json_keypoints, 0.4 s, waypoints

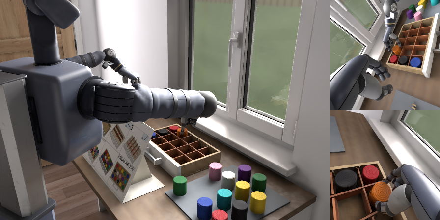R 692 -108 84, -7 25 -97, 95 30 1, 30, tips 15 16 125, 15 76 125, 6 45 63, -10 42 56, -22 42 51. L 654 159 243, 2 -9 -100, -31 95 -9, 16, tips 15 -31 125, 24 -62 125, 7 -63 125, -10 -40 66, -21 -39 60. Camera -529 -745 753, 79 48 -38, 51 -86 -2
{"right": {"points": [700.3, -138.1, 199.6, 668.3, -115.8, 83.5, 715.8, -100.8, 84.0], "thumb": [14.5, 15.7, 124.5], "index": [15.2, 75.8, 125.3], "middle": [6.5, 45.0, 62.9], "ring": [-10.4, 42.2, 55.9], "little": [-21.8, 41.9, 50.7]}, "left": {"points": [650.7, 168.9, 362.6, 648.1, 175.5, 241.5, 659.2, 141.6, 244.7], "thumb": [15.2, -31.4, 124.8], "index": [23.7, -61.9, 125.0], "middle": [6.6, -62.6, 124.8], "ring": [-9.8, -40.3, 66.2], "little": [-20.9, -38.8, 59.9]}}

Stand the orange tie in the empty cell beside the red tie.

{"right": {"points": [698.8, -138.1, 186.5, 674.1, -113.5, 70.5, 706.8, -103.1, 70.8], "thumb": [15.3, 28.2, 123.1], "index": [16.4, 64.3, 124.2], "ring": [-10.4, 42.2, 55.6], "little": [-21.2, 41.5, 50.9]}, "left": {"points": [650.5, 168.7, 362.8, 648.0, 175.3, 241.7, 659.0, 141.4, 244.8], "thumb": [15.2, -31.5, 124.8], "index": [23.7, -61.8, 125.0], "middle": [6.6, -63.5, 125.4], "ring": [-9.9, -40.3, 66.2], "little": [-20.7, -38.7, 59.9]}}
